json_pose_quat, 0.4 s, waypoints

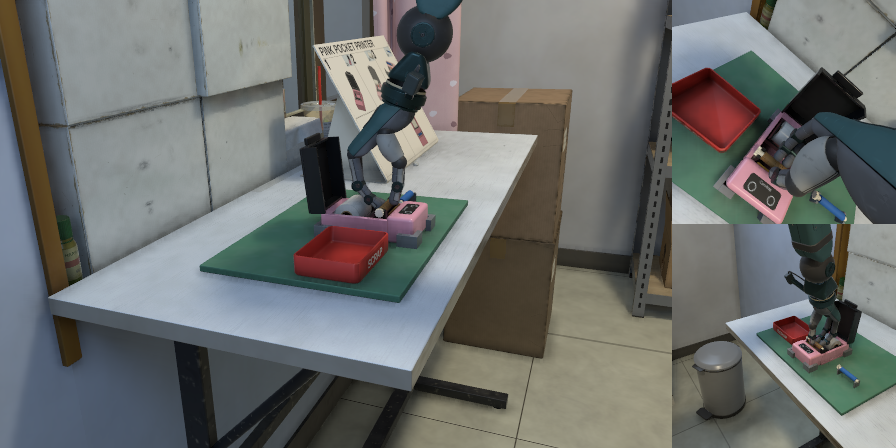R 593 120 813, -31 8 -95, 95 -1 -31, 10, tips 16 37 122, 21 61 124, 4 63 124. Camera 332 937 1074, 37 -87 -33, -92 -38 -3
{"arm": {"position": [0.593, 0.120, 0.813], "rotation": [0.140, -0.705, -0.690, 0.085], "gripper": 0.010, "thumb": [0.016, 0.037, 0.122], "index": [0.021, 0.061, 0.124], "middle": [0.004, 0.063, 0.124]}}

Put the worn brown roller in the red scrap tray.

{"arm": {"position": [0.594, 0.119, 0.808], "rotation": [0.139, -0.705, -0.690, 0.085], "gripper": 0.022, "thumb": [0.015, 0.028, 0.125], "index": [0.022, 0.066, 0.126], "middle": [0.004, 0.065, 0.125]}}
